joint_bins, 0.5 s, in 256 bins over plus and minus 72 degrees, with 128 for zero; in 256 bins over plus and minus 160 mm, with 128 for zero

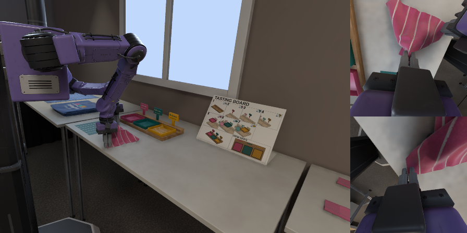R joints 101 -7 38 111 -88 -43 36, 291 -3 13, 0 0 -100, 100 4 0, 8. L joints 21 44 128 123 13 104 134, 368 113 71, 6 -19 -98, -96 -29 0, 7. Torso joints 844. Base. Camera 87 -959 473, 51 81 -29, 85 -51 8

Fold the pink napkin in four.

133 131 131 132 133 126 125 33 128 128 128 128 128 128 128 20 128 128 128 128
